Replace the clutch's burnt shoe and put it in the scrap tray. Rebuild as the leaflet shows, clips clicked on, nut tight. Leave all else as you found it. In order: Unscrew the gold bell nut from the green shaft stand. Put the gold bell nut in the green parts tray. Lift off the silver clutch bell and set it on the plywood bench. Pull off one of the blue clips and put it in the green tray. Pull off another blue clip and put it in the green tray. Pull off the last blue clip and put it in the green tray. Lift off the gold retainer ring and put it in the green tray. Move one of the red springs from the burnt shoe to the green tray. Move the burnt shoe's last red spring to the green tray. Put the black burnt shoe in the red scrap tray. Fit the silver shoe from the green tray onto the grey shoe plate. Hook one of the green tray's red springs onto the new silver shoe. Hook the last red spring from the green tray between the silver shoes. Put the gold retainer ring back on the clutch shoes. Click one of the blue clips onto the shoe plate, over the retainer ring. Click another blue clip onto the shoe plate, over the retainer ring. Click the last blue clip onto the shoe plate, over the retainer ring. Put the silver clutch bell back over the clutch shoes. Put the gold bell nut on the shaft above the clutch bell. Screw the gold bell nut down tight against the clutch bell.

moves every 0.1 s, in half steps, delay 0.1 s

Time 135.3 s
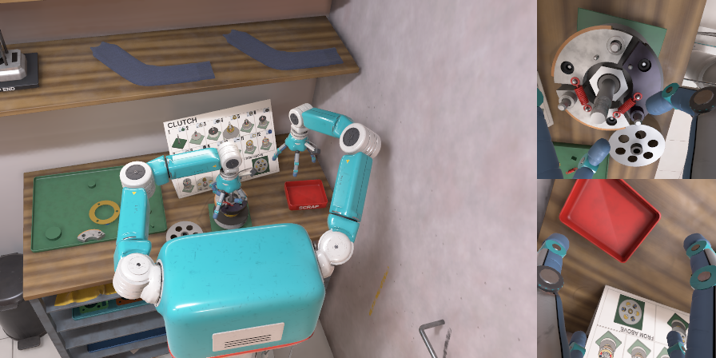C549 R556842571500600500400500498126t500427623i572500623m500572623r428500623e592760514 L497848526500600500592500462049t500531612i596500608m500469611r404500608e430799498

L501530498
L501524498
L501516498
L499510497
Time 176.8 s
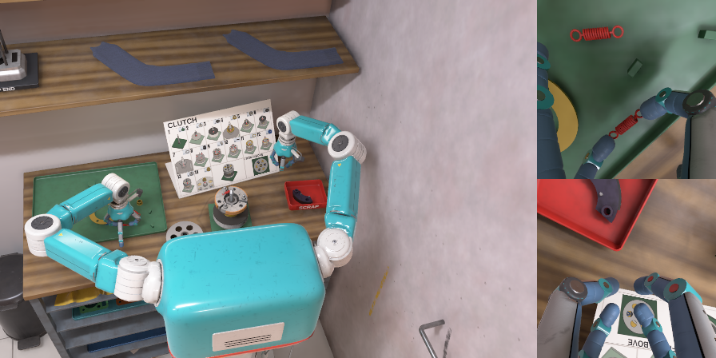C549 R547859578500600500401500513024t500481623i519500623m500519623r481500623e587779523 L406882517500600500599500511036t500525611i586500616m500475611r414500616e371813455

L500488500
hold
hold
L506476499
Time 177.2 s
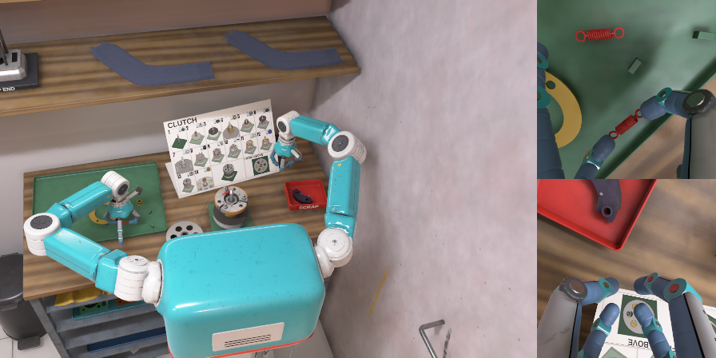C549 R547859578500600500401500514024t500481623i519500623m500519623r481500623e587779523 L406880517500600500599500511036t500525611i587500616m500475611r414500616e371812455

L514452500
L535436501500504500500
L557434504500510500500
L577436507500516500500
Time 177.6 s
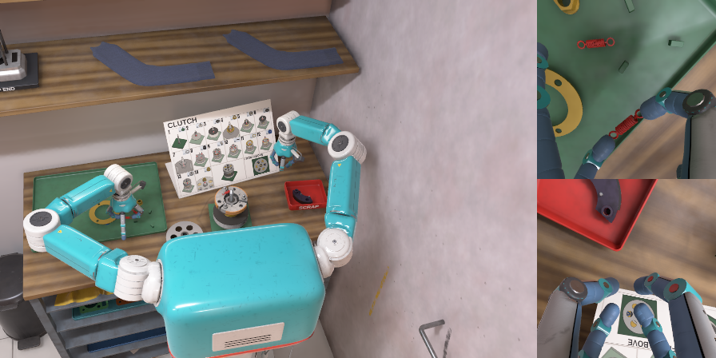C549 R547858578500600500401500514024t500481623i519500623m500519623r481500623e587779523 L411870517500600500600500509036t500525611i587500615m500475611r414500616e371809456

L588444507500518500500
L593448508500518500500e536484554
L594448509500518500500e545480560
L594448509500518500500
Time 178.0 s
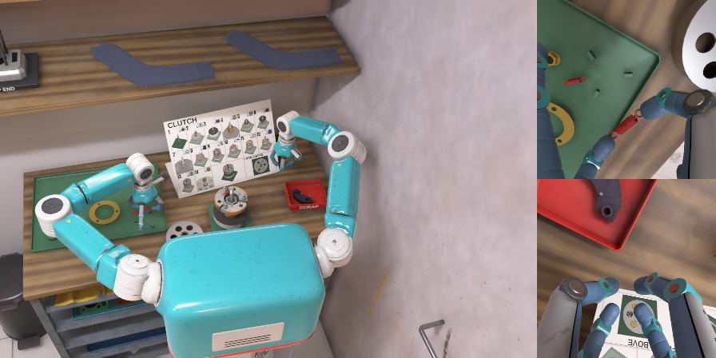C549 R547859578500600500401500513024t500481623i519500623m500519623r481500623e587779523 L430858519500600500600500495036t500525611i587500615m500475611r414500616e378805467

L593450508500518500500
L596448507501518498500
L596448507501518498500t500497498i500500501
L593450508500518500500
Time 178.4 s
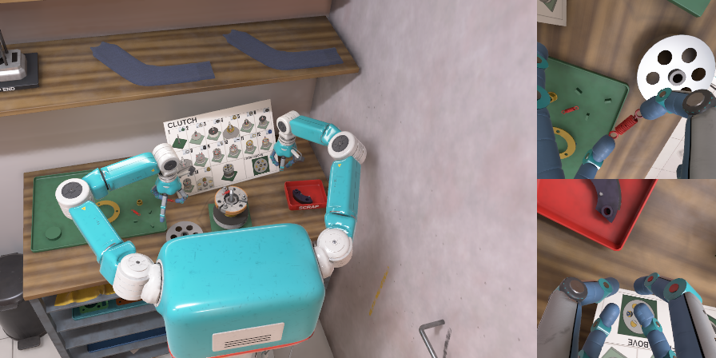C549 R547859578500600500401500514024t500481623i519500623m500519623r481500623e587779523 L451848521500600500598500481036t500525611i587500615m500475611r414500616e389801479

L594452509500518500500
L599462509500518500500i501500499m500503499
L602476508500518500500t500498499i503500497
L604488508500518500500
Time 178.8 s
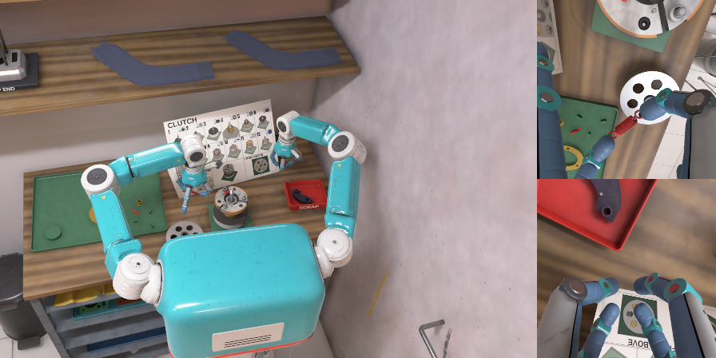C549 R547859578500600500401500514024t500481623i519500623m500519623r481500623e587779523 L472839523500600500595500468036t500525611i587500616m500475611r414500616e406796490

L603498507501516498500
L591516506501514498500
L572532506502510501500
L544540502
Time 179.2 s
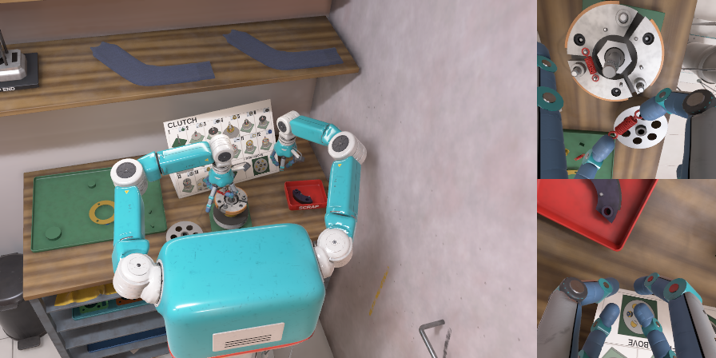C549 R547859578500600500401500514024t500481623i519500623m500519623r481500623e587779523 L492841525500600500591500458036t500525611i587500616m500475611r414500616e425796497

L520536499
L506522499501500498500
hold
hold
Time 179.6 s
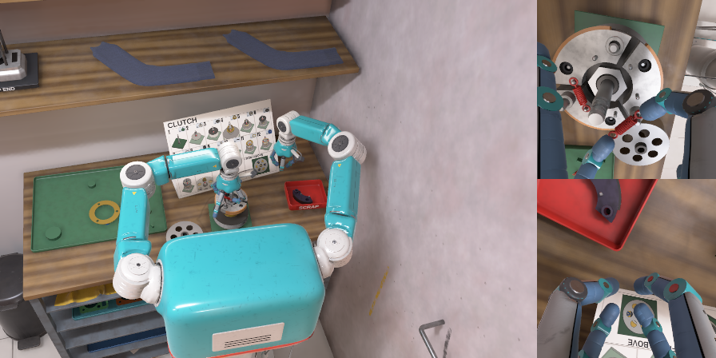C549 R547859578500600500401500513024t500481623i519500623m500519623r481500623e587779523 L497848526500600500590500457036t500525611i587500616m500475611r414500616e431799498

hold
L499514497
L499530497500502500500
L501526498
L501514498
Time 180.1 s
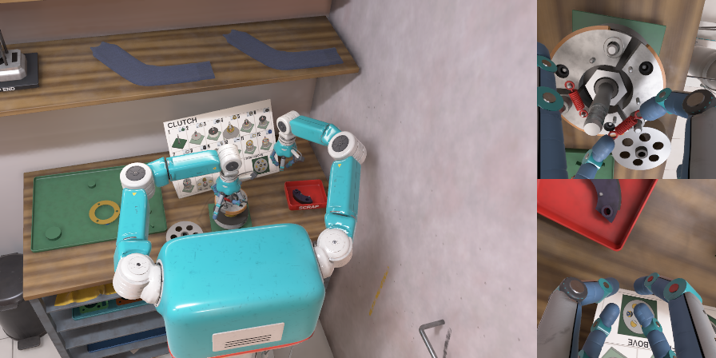C549 R547859578500600500401500514024t500481623i519500623m500519623r481500623e587779523 L497851526500600500590500456036t500525611i587500616m500475611r414500616e430801498

L501508498
L499508497
L499506497
L501504498
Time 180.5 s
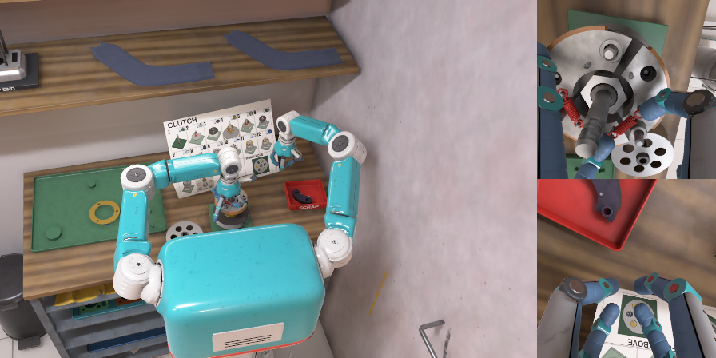C549 R547859578500600500401500514024t500481623i519500623m500519623r481500623e587779523 L497855526500600500590500456036t500525611i587500616m500475611r414500616e430803498

L501502498
hold
hold
hold
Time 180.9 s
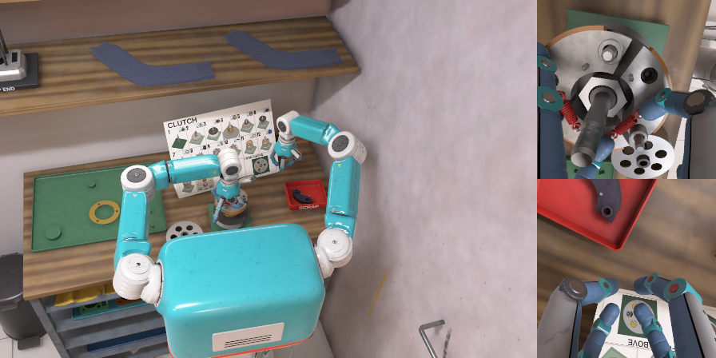C549 R547859578500600500401500514024t500481623i519500623m500519623r481500623e587779523 L497855526500600500590500456036t500525611i587500616m500475611r414500616e430804498

hold
hold
L501500498
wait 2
Li504500497m500503499
Lt500499500i501500499m500501500
Lt500501500i500500501m500499500
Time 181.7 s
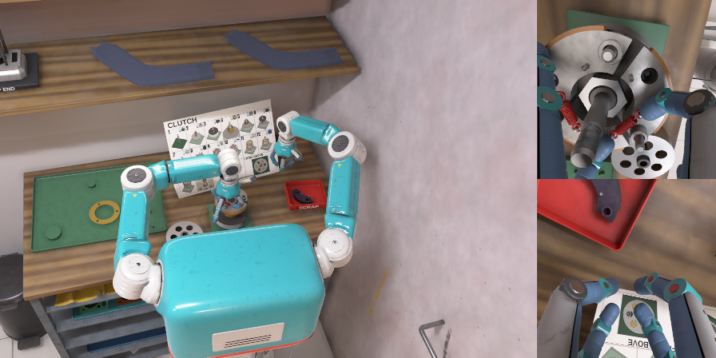C549 R547859578500600500401500514024t500481623i519500623m500519623r481500623e587779523 L497856526500600500590500456036t500525611i588500616m500475611r414500616e430804498

Lt500502500m500498500
Lt500504500m500496500
L499498497t500505500i499500501m500495500
Li502500499r495500497
Li505500496r493500495
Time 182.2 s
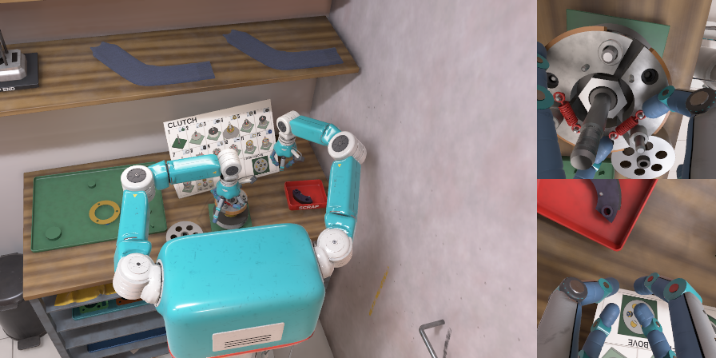C549 R547859578500600500401500513024t500481623i519500623m500519623r481500623e587779523 L497856526500600500590500456043t500528611i588500615m500472611r414500616e430804498

Lr493500494
Li504500496r495500496
hold
Lr495500495
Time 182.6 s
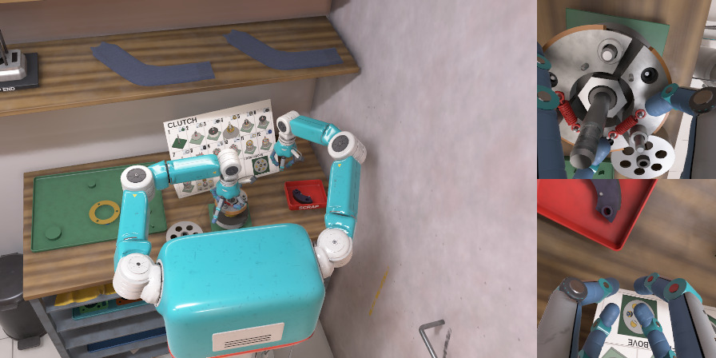C549 R547859578500600500401500513024t500481623i519500623m500519623r481500623e587779523 L497856526500600500590500456047t500530611i590500614m500470611r407500612e430804498

L501496498i503500498r497500497
L501492498
L501488498i503500497r497500497
L501480498i504500496
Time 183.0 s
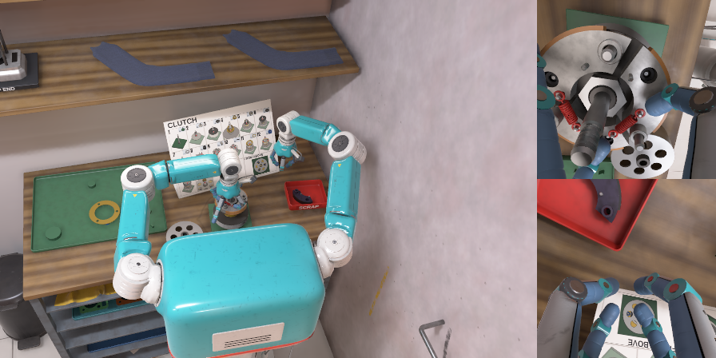C549 R547859578500600500401500514024t500481623i519500623m500519623r481500623e587779523 L497855526500600500590500456047t500530611i592500612m500469611r406500611e430804498

L499474497r497500497
L498470499r497500497
L501468498
L501478498i501500499
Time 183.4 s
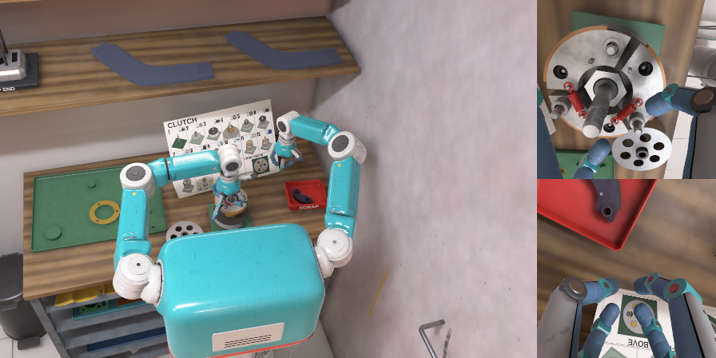C549 R547859578500600500401500514024t500481623i519500623m500519623r481500623e587779523 L497850526500600500590500456047t500530611i595500609m500469611r406500611e430801498

hold
hold
L496472500
L486448500
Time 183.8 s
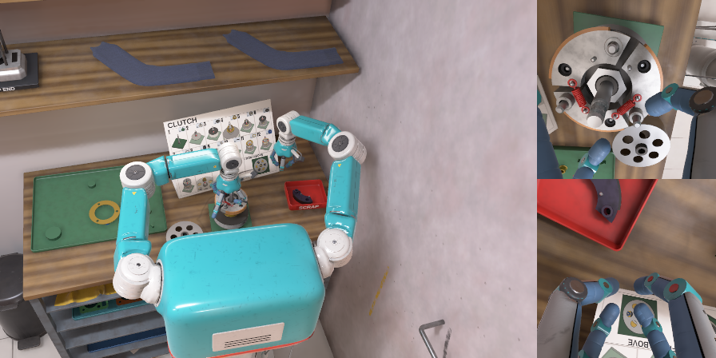C549 R547859578500600500401500514024t500481623i519500623m500519623r481500623e587779523 L497848526500600500590500456047t500530611i596500608m500469611r406500611e430800498

L456444502
L425454506500502500500
L402472508500504500500
L392492509500506500500
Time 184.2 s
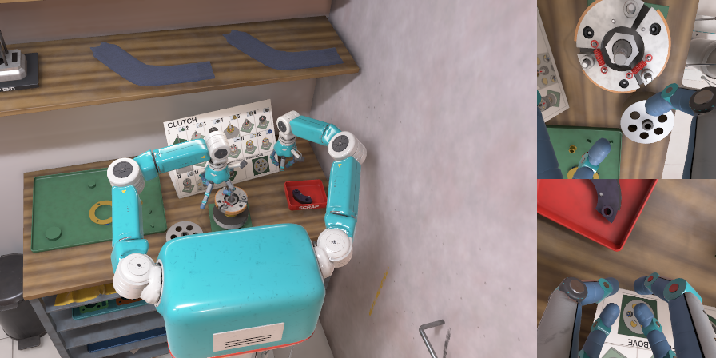C549 R547859578500600500401500513024t500481623i519500623m500519623r481500623e587779523 L485837527500600501589500455047t500530611i596500608m500469611r406500611e423794496

L389510509
L391524510499506502500
L396538509499506502500
L402550508500506500500
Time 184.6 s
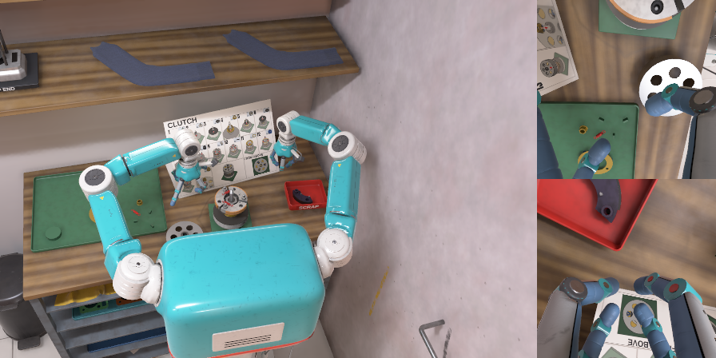C549 R547859578500600500401500513024t500481623i519500623m500519623r481500623e587779523 L461841530500600500587500451047t500530611i596500608m500469611r406500611e404796489

L403554506500504500500
L402554508500504500500
L404554509500506500500
L402556508500506500500
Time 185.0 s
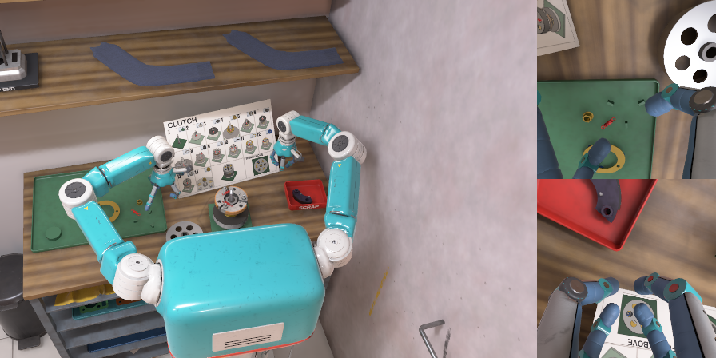C549 R547859578500600500401500513024t500481623i519500623m500519623r481500623e587779523 L439853532500600500585500448047t500530611i596500608m500469611r406500611e391803480

L404558509500504500500
L408560510502504501500
L425564506502504501500
L443570504
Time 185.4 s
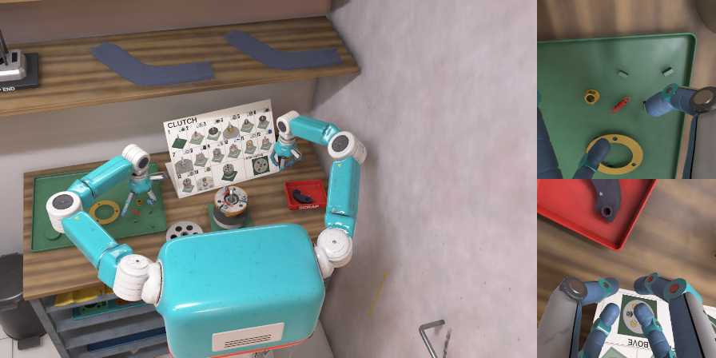C549 R547859578500600500401500513024t500481623i519500623m500519623r481500623e587779523 L419867534500600500583500445047t500530611i596500608m500469611r406500611e383808473

L467562500500502500500
L486548500
L497524501
hold
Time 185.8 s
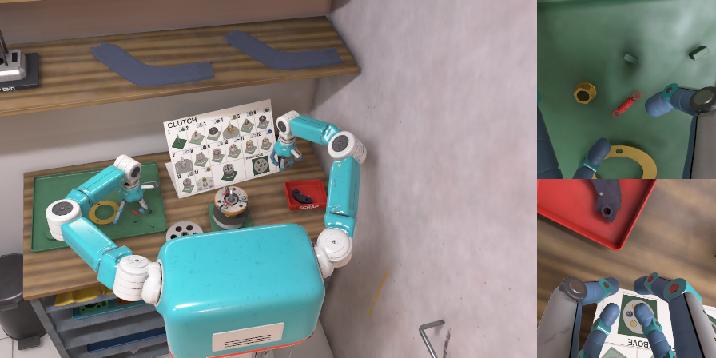C549 R547859578500600500401500514024t500481623i519500623m500519623r481500623e587779523 L413880535500600500583500444047t500530611i596500608m500469611r406500611e381814470

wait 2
L499496497
L499500497
L499512497
L499524497
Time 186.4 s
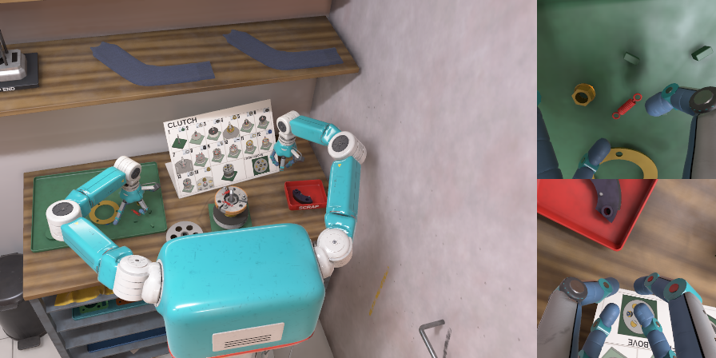C549 R547859578500600500401500514024t500481623i519500623m500519623r481500623e587779523 L413880535500600500583500444047t500530611i596500608m500469611r406500611e381815470

L501526498
L501522498
L501516498
L499510497
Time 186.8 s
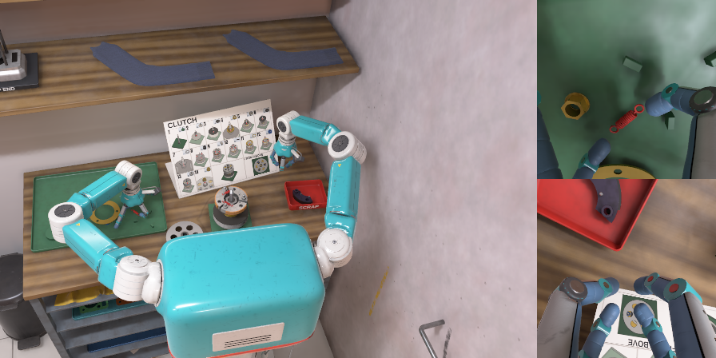C549 R547859578500600500401500514024t500481623i519500623m500519623r481500623e587779523 L412886534500600500583500444047t500530611i596500608m500469611r406500611e382818470

L501504498
hold
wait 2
Lt500496501m500505500r498500498
hold
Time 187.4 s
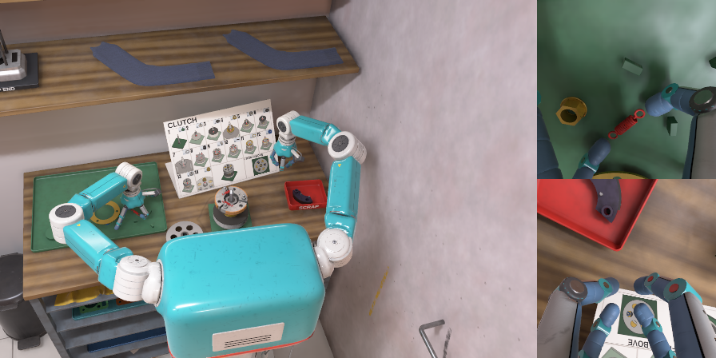C549 R547859578500600500401500514024t500481623i519500623m500519623r481500623e587779523 L413888534500600500583500444047t500530611i596500608m500470611r406500611e382819470

Lt500497500m500505500
Lt500495500m500505500
Lt500494500m500505500r497500497
Lt500499500m500501500
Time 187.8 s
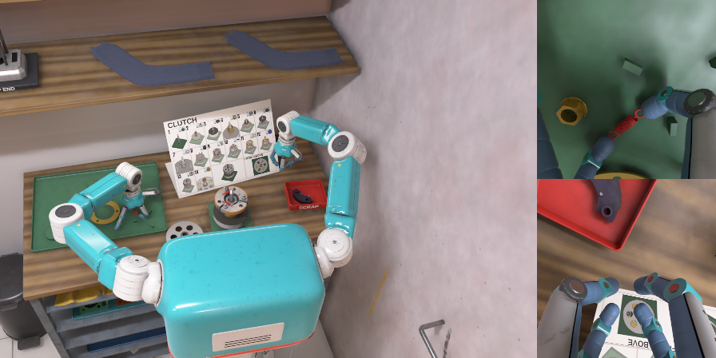C549 R547859578500600500401500514024t500481623i519500623m500519623r481500623e587779523 L413887534500600500583500444037t500526611i596500608m500475612r407500611e382819470

Lt500498498i499500501m500504497r498500498
Lt500499498i498500502r499500500
Lt500497499i497500503m500505498r501500500
Lt500497499i496500503m500504499r501500501
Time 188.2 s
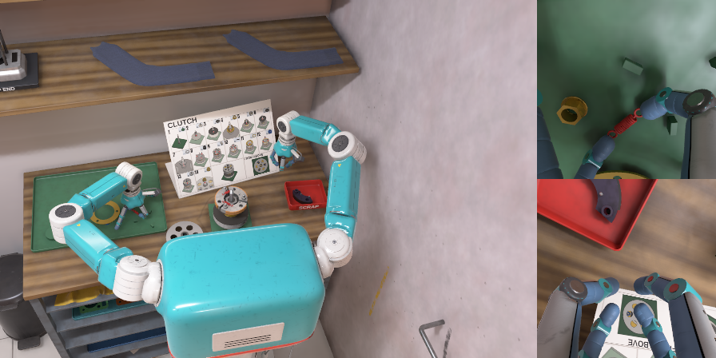C549 R547859578500600500401500514024t500481623i519500623m500519623r481500623e587779523 L413887534500600500583500444037t500525611i595500609m500475611r407500612e382819470

Li495500504r503500502
Li495500504r505500503
Lr503500502
Li496500503r503500502
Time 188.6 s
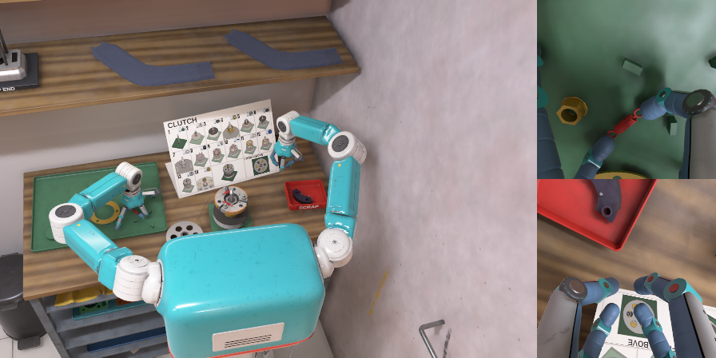C549 R547859578500600500401500513024t500481623i519500623m500519623r481500623e587779523 L413887534500600500583500444036t500525611i590500613m500475611r412500615e382819470

L499496497
L499492497
L500488500
L500486500
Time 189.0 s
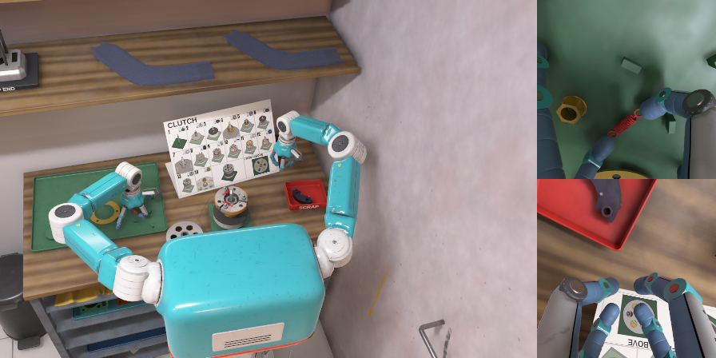C549 R547859578500600500401500513024t500481623i519500623m500519623r481500623e587779523 L412887534500600500583500444036t500525611i587500615m500475611r413500616e382819470

L500482500
L499476497
L501474498
L501474498
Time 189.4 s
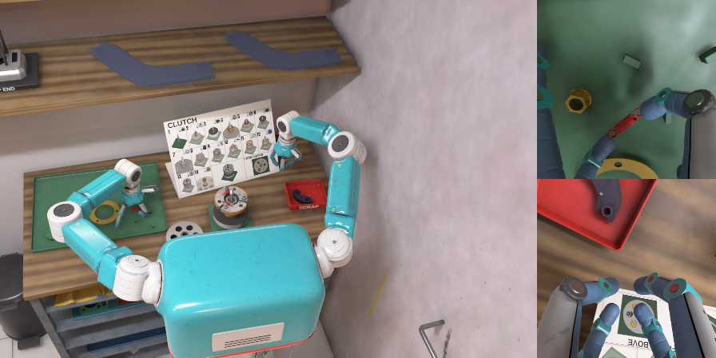C549 R547859578500600500401500513024t500481623i519500623m500519623r481500623e587779523 L412883534500600500583500444036t500525611i587500616m500475611r413500616e382817470

L501478498
hold
hold
hold
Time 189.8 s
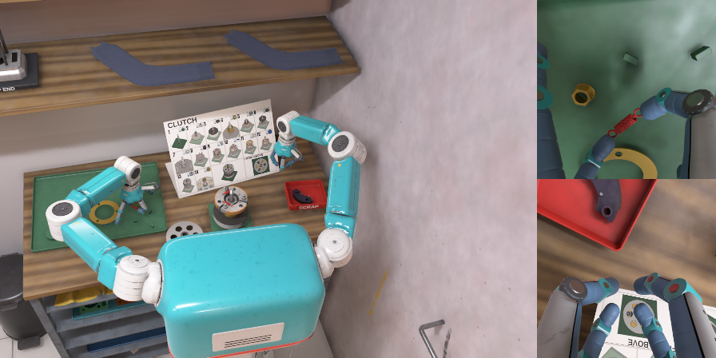C549 R547859578500600500401500514024t500481623i519500623m500519623r481500623e587779523 L413880534500600500583500444036t500525611i587500616m500475611r413500616e381815470

L506474499
L516450498
L536434499500508500500
L559428497500518500500
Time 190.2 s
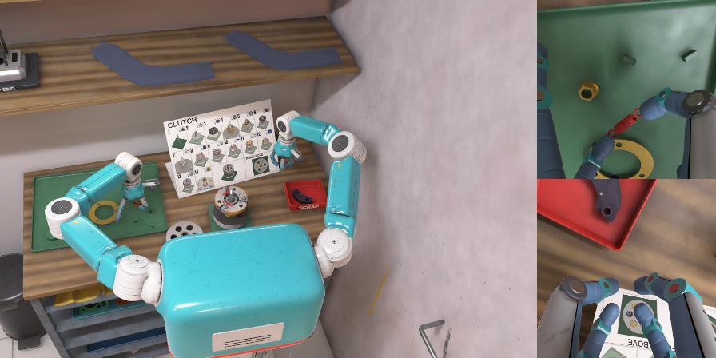C549 R547859578500600500401500514024t500481623i519500623m500519623r481500623e587779523 L415873534500600500582500443036t500525611i587500616m500475611r413500616e381813470

L578432498500524500500
L588438497500526500500
L595440497500528500500
L595442497500528500500
